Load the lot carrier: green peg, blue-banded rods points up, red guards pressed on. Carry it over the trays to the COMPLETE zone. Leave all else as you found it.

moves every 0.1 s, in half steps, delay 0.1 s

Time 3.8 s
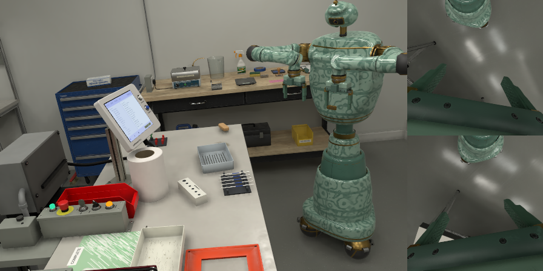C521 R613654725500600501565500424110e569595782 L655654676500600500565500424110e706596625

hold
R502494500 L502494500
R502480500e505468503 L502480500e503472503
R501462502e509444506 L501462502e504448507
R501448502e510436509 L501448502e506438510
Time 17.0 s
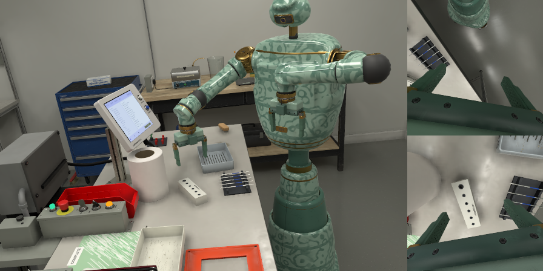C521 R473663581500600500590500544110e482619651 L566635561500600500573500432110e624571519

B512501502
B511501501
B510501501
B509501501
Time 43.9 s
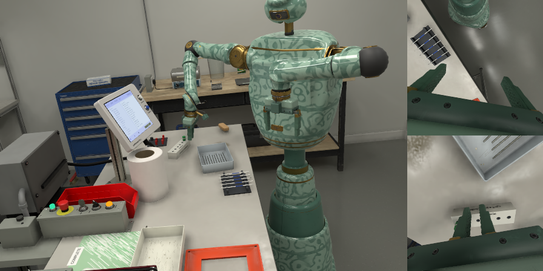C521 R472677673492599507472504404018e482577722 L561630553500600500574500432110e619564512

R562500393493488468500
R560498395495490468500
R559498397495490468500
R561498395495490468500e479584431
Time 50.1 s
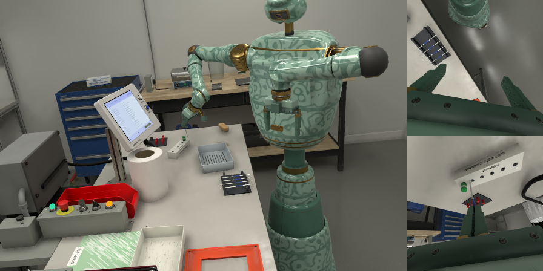C521 R460662688449578537444504417002e487579727 L561630553500600500574500432110e619564512

R482516516504504511500e516532510
R480518516504502511500e512530509
R480516516502502509500e511524507
R487510511e505510503
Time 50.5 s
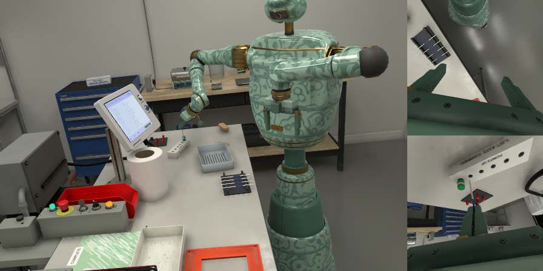C521 R456665691444572541442501419002e489585729 L561630553500600500574500432110e619564512

R497502505500500502500e504504501
R502500500
hold
hold
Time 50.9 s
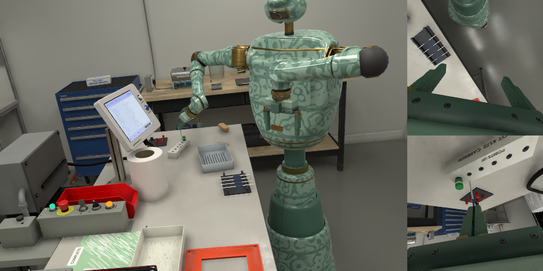C521 R454667693443571541441500419002e490587729 L561630553500600500574500432110e619564512

hold
R500502498502492500500
R501504496501484502500e503494505
R501504496500474502500e513488513
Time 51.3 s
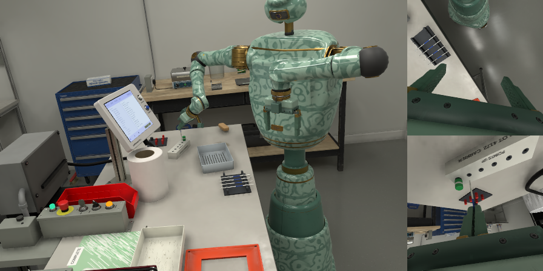C521 R454667692440570539446500416002e490586730 L561630553500600500574500432110e619564512

R499504498500470500500
R498504500500472500500e522488520
R500502500500478500500
R502500499500488500500
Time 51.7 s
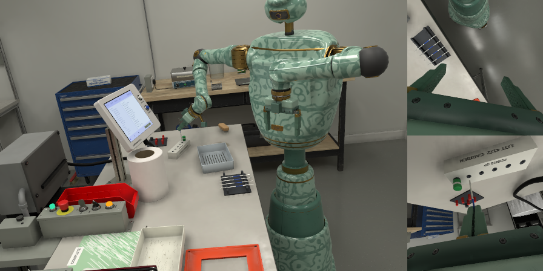C521 R454668692434570527462500408002e493584732 L561630553500600500574500432110e619564512

R500500498
hold
hold
hold
R500502502e491496494
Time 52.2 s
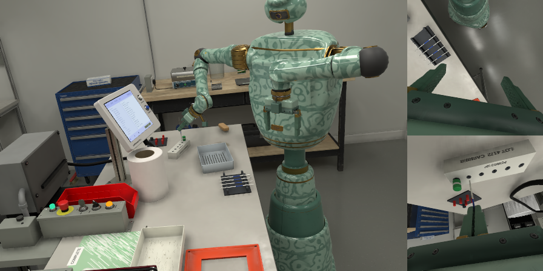C521 R454668692433570525465500406002e494584733 L561630553500600500574500432110e619564512

R500508502e486492491
R500510500
R500510500
R501512502
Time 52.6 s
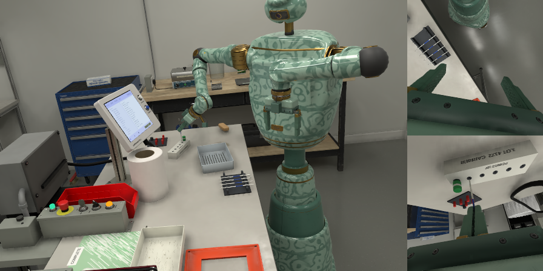C521 R454670692433570525465500406002e492583732 L561630553500600500574500432110e619564512

R502512500
R500512500
R498512501
R500510502
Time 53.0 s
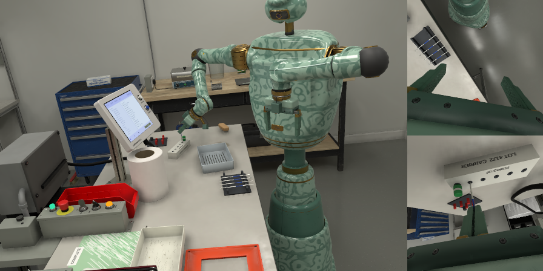C521 R454672692433570525465500406002e490583730 L561630553500600500574500432110e619564512

R500510502
R500510500
R500512500
R500512500
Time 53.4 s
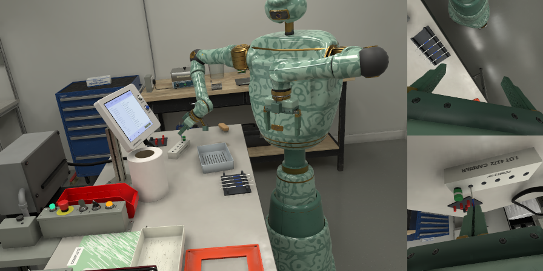C521 R454674692434570525465500406002e488584728 L561630553500600500574500432110e619564512

R500512502
R500510500
R500510500
R500510500
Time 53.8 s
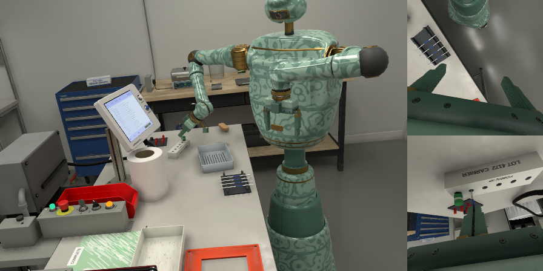C521 R454677692434570525465500406002e486584726 L561630553500600500574500432110e619564512

hold
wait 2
R500500500500500500500
hold
hold
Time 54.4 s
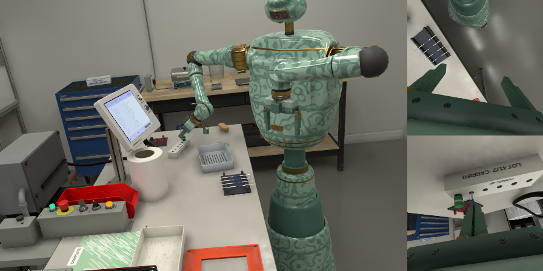C521 R454678692433570526465501406002e484585724 L561630553500600500574500432110e619564512

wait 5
R500500500500500500514
hold
hold
hold
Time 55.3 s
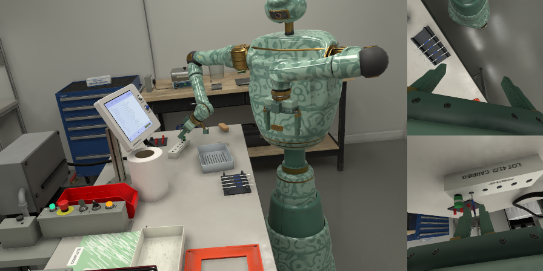C521 R454678692433570526465501406016e484585724 L561630553500600500574500432110e619564512

R502498500
R518488492498498491500
R539476480496496481500e526486531
R554480453494496472500e508488510
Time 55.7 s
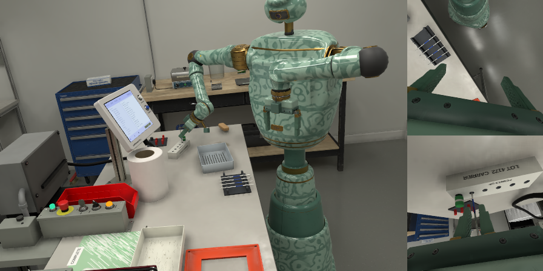C521 R458676690438575524466502406016e487583728 L561630553500600500574500432110e619564512

R557492425494494466503e478498480
R553500404493492461500
R554504400495492462500
R555504398495492462500
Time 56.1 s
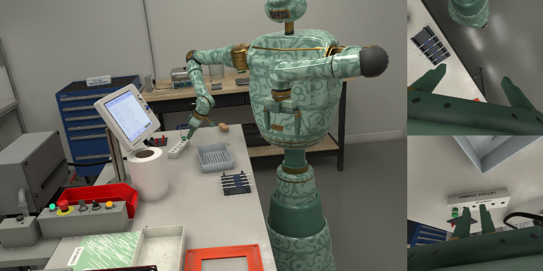C521 R469675672458589517472506404019e481584720 L561630553500600500574500432110e619564512

R557504398493492461500
R556504400493494461500
R557502398493494461500
R555502398493492461500
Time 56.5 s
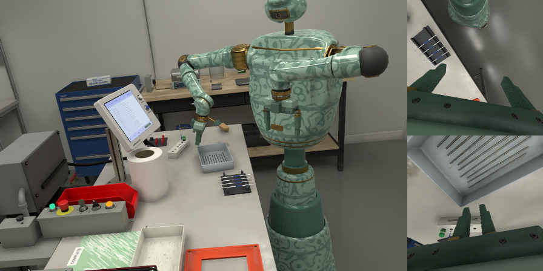C521 R481676651483598512479508403019e471587705 L561630553500600500574500432110e619564512

R555500396493492459500
R557500398493492459500
R557498398493494461500
R557498398493494461500
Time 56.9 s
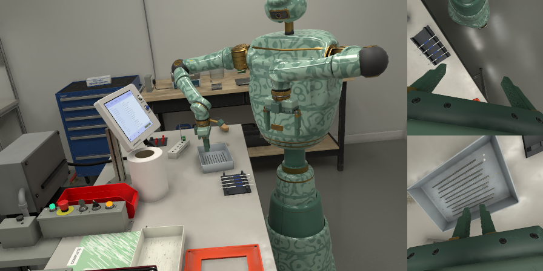C521 R491676633507599508486509401019e466588692 L561630553500600500574500432110e619564512

R557498398493492461500
R556498400493492461500
R556496400493494461500
R556496402491494461500
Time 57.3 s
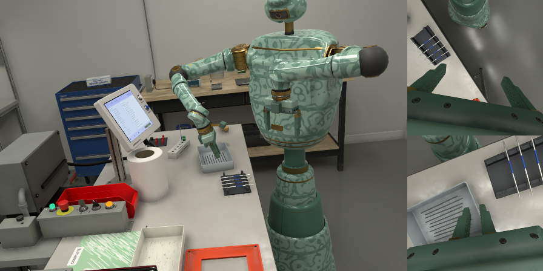C521 R503676612534594505494507400019e464592674 L561630553500600500574500432110e619564512

R556498402491494461500
R549512415493494461500
R540528433492494463500
R526542459493494468500
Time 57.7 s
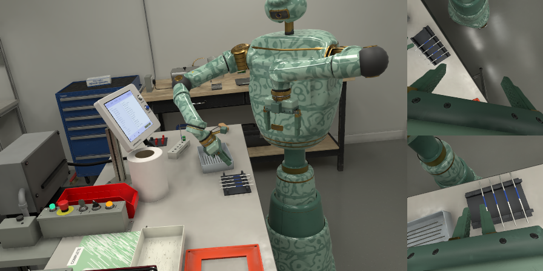C521 R514677593559581503500504400019e467601657 L561630553500600500574500432110e619564512

R515550481494496474500
R508536494495498485500
R502516499
hold
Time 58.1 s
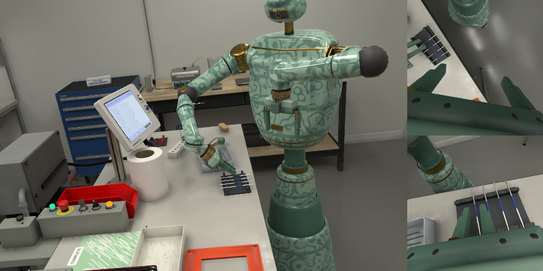C521 R517685589571570502503500400019e473612651 L561630553500600500574500432110e619564512

R500500500500500500500
hold
hold
R501514502
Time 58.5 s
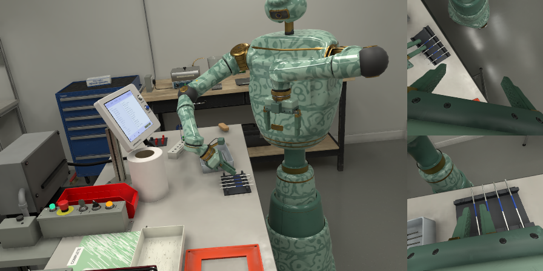C521 R517685589571570502503500400019e473612651 L561630553500600500574500432110e619564512

R503528503
R503534503
R503530503
R501518502
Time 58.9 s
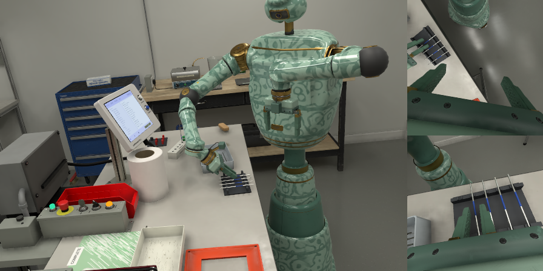C521 R517691590571570502503500400019e475615651 L561630553500600500574500432110e619564512

hold
hold
R500498500500500500481
hold
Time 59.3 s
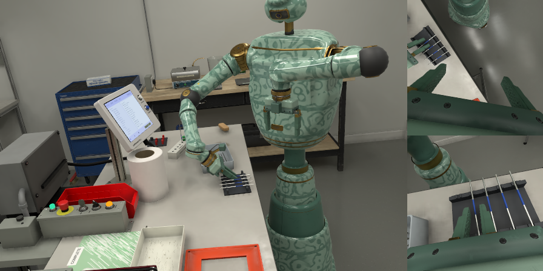C521 R517692590571570502503500400019e476616650 L561630553500600500574500432110e619564512

hold
hold
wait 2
R500472500501502506500
R498444501503502513500
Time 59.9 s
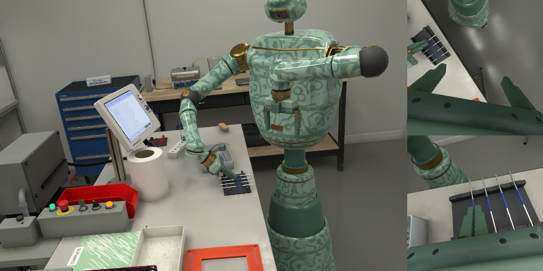C521 R517692590571570502503500400002e476616650 L561630553500600500574500432110e619564512

R492424506505504522500
R488420516508508529500
R475434535509508533500
R464454559508508535500
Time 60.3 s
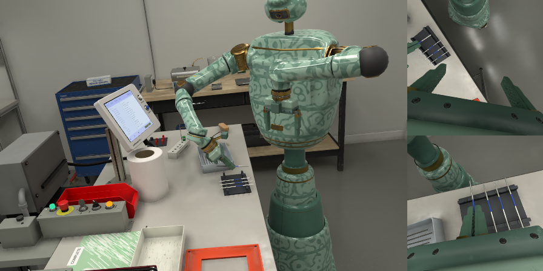C521 R516678591560580502499503400002e469604654 L561630553500600500574500432110e619564512

R453474579508508535500
R446484590508508537500
R443488594510508535500
R443486595510508535500
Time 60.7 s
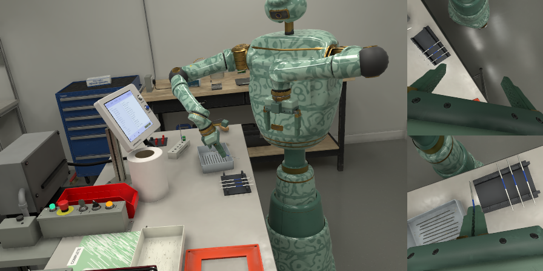C521 R507671606538593503492507401002e464591667 L561630553500600500574500432110e619564512

R442486597510508537500
R442486597510508537500
R442486597510508537500
R442486597510508537500
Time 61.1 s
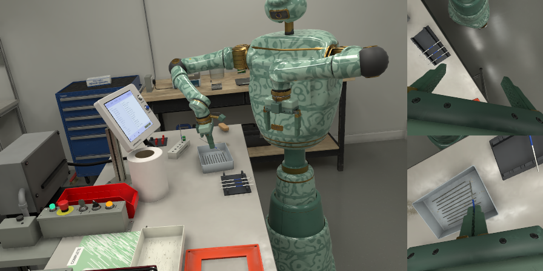C521 R495668626513599507483509402002e464585684 L561630553500600500574500432110e619564512

R442486597510508537500
R442484597510508537500
R442484597510508535500
R442484597510510535500
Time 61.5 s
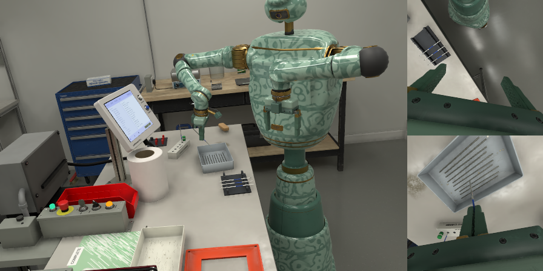C521 R481664648485598513474508404002e472583707 L561630553500600500574500432110e619564512

R442482599510510537500
R444482598510508537500
R445484596510508537500
R441490593510508537500e562502562
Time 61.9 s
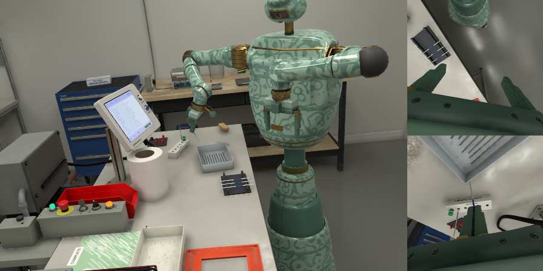C521 R471661665464592519467506406002e481583721 L561630553500600500574500432110e619564512

R436508582510510537500e537502535
R434526565510510535500e503500505
R438534545509506531500e480500481
R450534529507504524500e473506473
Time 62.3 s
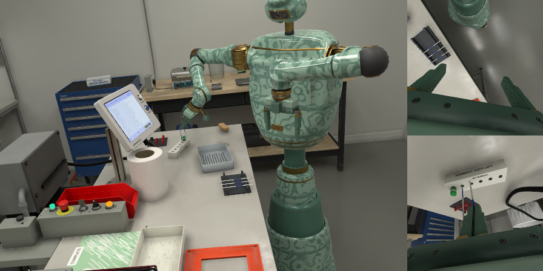C521 R456664683442577528458502409002e487583727 L561630553500600500574500432110e619564512

R472520516e480504479
R490508506503500505500
R500500502
hold
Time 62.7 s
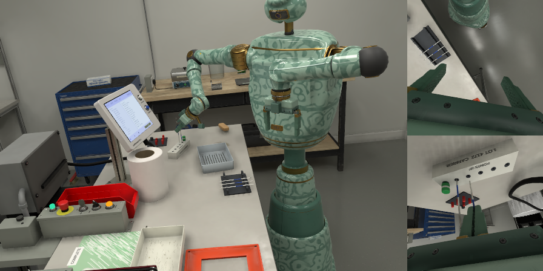C521 R451667685436571530457500410002e484583725 L561630553500600500574500432110e619564512

hold
hold
hold
Re495494497 Le500500502
hold
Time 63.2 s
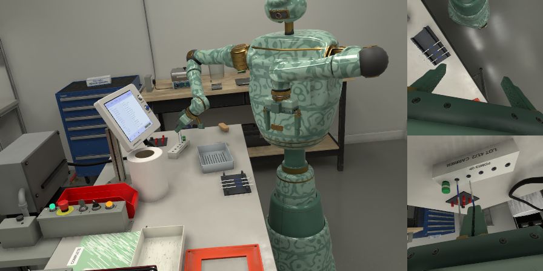C521 R451667685436571531457501410002e484583724 L561630553500600500574500432110e619564512

hold
hold
Re498500501
hold
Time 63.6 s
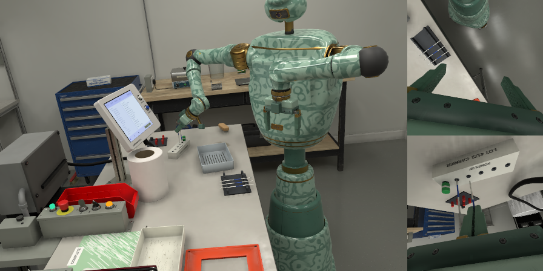C521 R451668685436571531457501410002e484582724 L561630553500600500574500432110e619564512

hold
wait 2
R501500502
hold
R502502500498502500500e498500500
